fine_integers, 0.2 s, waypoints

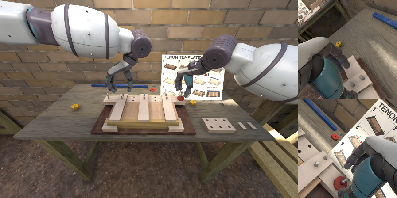R 758 -98 129, 0 0 -100, 90 43 0, 50, tips 21 23 153, 30 93 155, 6 93 154. L 708 234 142, -3 -1 -100, 5 -100 0, 61, tips 22 -17 153, 30 -99 154, 6 -98 154. Camera 263 14 426, 79 12 -60, 15 -99 0
75821,-9783,12932,-16766,-26561,-22,5011,2088,2250,15312,2967,9284,15490,568,9319,15439,70839,23449,14156,31349,778,-410,6067,2164,-1743,15332,2997,-9858,15434,555,-9843,15417

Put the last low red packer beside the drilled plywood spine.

75232,-10587,15132,-16767,-26553,1,4629,2088,2450,15312,2967,8984,15490,568,9219,15439,72666,22416,15155,31377,-1551,-9,6050,2177,-1700,15334,2998,-9919,15433,559,-9842,15506
